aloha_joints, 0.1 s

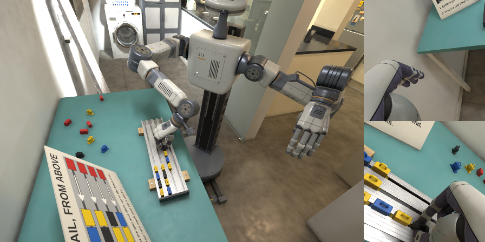R joints 96 1 -109 86 -112 95 -50, 551 27 40, 0 -1 -100, 73 -68 0, 2, tips 15 33 124, 16 55 125, 7 45 63, -10 43 56, -22 42 51. L joints -10 75 48 120 81 -95 18, 406 463 241, 0 0 -100, -100 0 0, 96, tips 15 12 123, 21 -106 124, 4 -106 125, -13 -107 122, -28 -104 102. Torso joints 655. Base. Camera 973 347 663, -66 -37 -66, -54 84 7
[-0.173, 1.304, 0.838, 2.087, 1.411, -1.662, 0.311, 1.00, 0.015, 0.012, 0.123, 0.021, -0.106, 0.124, 0.004, -0.106, 0.125, -0.013, -0.107, 0.122, -0.028, -0.104, 0.102, 1.673, 0.015, -1.903, 1.502, -1.948, 1.662, -0.880, 0.02, 0.015, 0.033, 0.124, 0.016, 0.055, 0.125, 0.007, 0.045, 0.063, -0.010, 0.043, 0.056, -0.022, 0.042, 0.051, 0.655, 0.000, 0.000, 0.000]

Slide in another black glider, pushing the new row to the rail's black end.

[-0.175, 1.305, 0.838, 2.085, 1.413, -1.659, 0.311, 1.00, 0.015, 0.012, 0.123, 0.021, -0.106, 0.124, 0.004, -0.106, 0.125, -0.013, -0.107, 0.122, -0.028, -0.104, 0.102, 1.581, -0.087, -1.810, 1.277, -2.041, 1.692, -1.005, 0.00, 0.018, 0.046, 0.121, 0.018, 0.043, 0.121, 0.007, 0.045, 0.062, -0.010, 0.043, 0.056, -0.022, 0.042, 0.051, 0.654, 0.000, 0.000, 0.000]
